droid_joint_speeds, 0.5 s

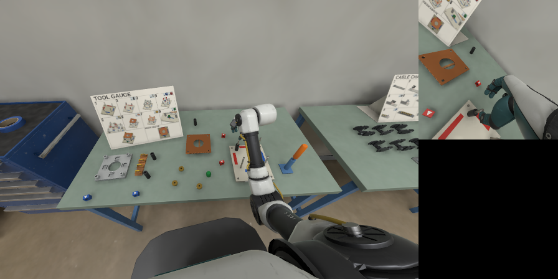R joints 24 9 111 13 -96 -2, 517 -261 994, 0 0 -100, 99 13 0, 40, tips 15 19 124, 23 75 125, 7 75 125, -10 41 66, -22 39 60. Torso joints 402. Base. Head -12 48. Camera 73 -23 1502, 65 -14 -75, -21 -98 0

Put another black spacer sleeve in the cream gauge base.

[0.00, 0.00, 0.00, 0.01, 0.00, 0.00, 0.58, 0.000, 0.000, 0.000, 0.000, 0.000, 0.000, 0.000, 0.000, 0.000, 0.000, 0.000, 0.000, 0.000, 0.000, 0.000, 0.000, 0.001, 0.054, 0.408, 0.00, 0.00]
